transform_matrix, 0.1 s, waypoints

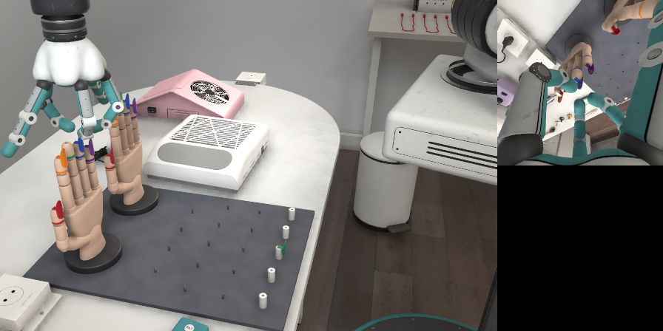R 578 427 248, -1 5 -100, -99 -15 0, 22, tips 0 -19 132, 113 -37 129, 11 15 132, -12 15 132, -109 -36 132. Camera -13 907 598, 44 -74 -50, -86 -51 -1
matrix: 0.155 -0.988 -0.010 0.578 -0.987 -0.155 0.050 0.427 -0.051 0.002 -0.999 0.248; gripper: 0.022; thumb: 0.000 -0.019 0.132; index: 0.113 -0.037 0.129; middle: 0.011 0.015 0.132; ring: -0.012 0.015 0.132; little: -0.109 -0.036 0.132

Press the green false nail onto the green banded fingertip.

matrix: 0.155 -0.988 -0.011 0.543 -0.987 -0.155 0.050 0.408 -0.051 0.003 -0.999 0.262; thumb: 0.000 -0.020 0.132; index: 0.113 -0.036 0.129; middle: 0.012 0.016 0.133; little: -0.111 -0.037 0.130
